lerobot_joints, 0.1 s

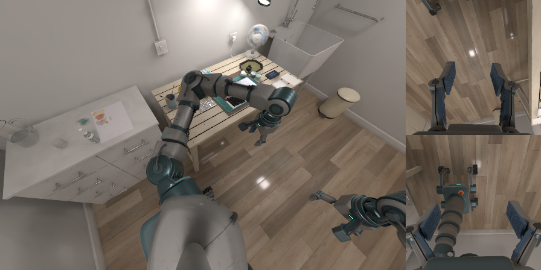R joints 116 47 -91 115 -70 97 -111, 413 -182 1063, 0 0 -100, 0 -100 0, 96. L joints 111 42 -82 112 109 -104 51, 416 160 1084, 0 2 -100, 38 93 2, 55. Torso joints 309. Base. Head 55 60. Camera 67 54 1596, 29 41 -87, 82 -57 0
{"right_j1.pos": 115.9, "right_j2.pos": 47.2, "right_j3.pos": -90.6, "right_j4.pos": 115.1, "right_j5.pos": -70.1, "right_j6.pos": 97.5, "right_j7.pos": -110.9, "right_grip.pos": 100, "left_j1.pos": 111.4, "left_j2.pos": 42.0, "left_j3.pos": -81.8, "left_j4.pos": 111.9, "left_j5.pos": 109.0, "left_j6.pos": -104.2, "left_j7.pos": 50.6, "left_grip.pos": 57, "t1.pos": 309.1, "forward.pos": 0.0, "left.pos": 0.0, "turn_left.pos": 0.0, "pan.pos": 55.1, "tilt.pos": 59.9}

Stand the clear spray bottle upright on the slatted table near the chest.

{"right_j1.pos": 116.0, "right_j2.pos": 47.2, "right_j3.pos": -90.5, "right_j4.pos": 115.3, "right_j5.pos": -70.0, "right_j6.pos": 97.5, "right_j7.pos": -110.6, "right_grip.pos": 100, "left_j1.pos": 111.5, "left_j2.pos": 42.2, "left_j3.pos": -81.8, "left_j4.pos": 112.2, "left_j5.pos": 109.1, "left_j6.pos": -104.2, "left_j7.pos": 50.8, "left_grip.pos": 57, "t1.pos": 309.0, "forward.pos": -1.8, "left.pos": 0.4, "turn_left.pos": 0.6, "pan.pos": 55.0, "tilt.pos": 59.9}
